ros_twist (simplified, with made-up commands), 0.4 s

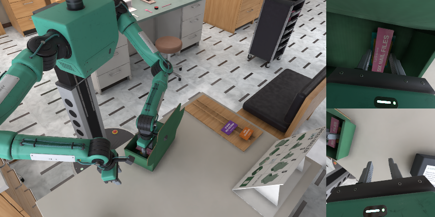R 514 -417 173, 9 17 -98, 56 -83 -9, 40. L 494 -162 27, 0 0 -100, -3 -100 0, 48. Base. Camera 894 -756 1014, -33 64 -69, 88 47 1

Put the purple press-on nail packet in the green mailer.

right_twist: {linear: {x: 0.000, y: 0.000, z: 0.000}, angular: {x: 0.00, y: 0.00, z: 0.00}}
right_gripper: {position: 0.040}
left_twist: {linear: {x: -0.003, y: 0.009, z: 0.122}, angular: {x: 0.00, y: 0.00, z: -0.02}}
left_gripper: {position: 0.048}
cmd_vel: {linear: {x: 0.000, y: 0.000}, angular: {z: 0.000}}
